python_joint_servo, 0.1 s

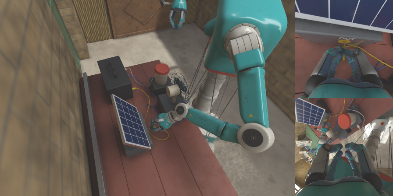R joints 95 39 -68 118 -80 59 59, 312 49 387, -5 54 -84, -77 -56 -31, 13, tips 0 -14 123, 13 0 123, 0 13 123, -14 0 123. L joints -31 60 -14 123 -2 -48 -130, 294 490 57, 64 25 -73, 77 -12 63, 2, tips 0 2 120, 6 0 123, 0 -13 121, -13 0 121. Torso joints 554. Base. Camera 189 866 848, 20 -56 -80, -95 -32 -1
right.servo_j([1.651, 0.687, -1.185, 2.064, -1.390, 1.030, 1.025])
right.gripper.move(0.013)
right.move_thumb(0.000, -0.014, 0.123)
right.move_index(0.013, 0.000, 0.123)
right.move_middle(0.000, 0.013, 0.123)
right.move_ring(-0.014, 0.000, 0.123)
left.servo_j([-0.537, 1.053, -0.247, 2.148, -0.032, -0.836, -2.261])
left.gripper.move(0.002)
left.move_thumb(0.000, 0.002, 0.120)
left.move_index(0.006, 0.000, 0.123)
left.move_middle(0.000, -0.013, 0.121)
left.move_ring(-0.013, 0.000, 0.121)
torso.move(0.554)
base.move(0.000, 0.000, 0.000)

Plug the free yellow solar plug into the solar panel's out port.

right.move_thumb(0.000, -0.013, 0.123)
right.move_index(0.012, 0.000, 0.123)
left.servo_j([-0.526, 1.062, -0.247, 2.136, -0.019, -0.830, -2.262])
left.gripper.move(0.000)
left.move_thumb(0.000, -0.013, 0.108)
left.move_index(-0.024, 0.000, 0.098)
left.move_middle(0.000, 0.013, 0.102)
left.move_ring(0.013, 0.000, 0.102)
